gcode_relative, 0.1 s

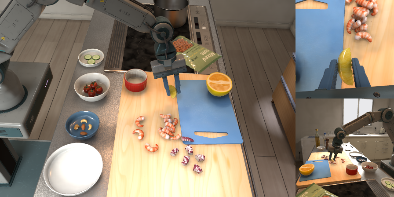R 698 -24 946, 25 -24 -94, -96 -19 -20, 26. Camera 615 -715 1637, -1 68 -73, 100 4 3

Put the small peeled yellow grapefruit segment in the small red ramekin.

G91 G1 X-11.1 Y8.8 Z4.4 A-0.2 B0.4 C4.0 S23.5
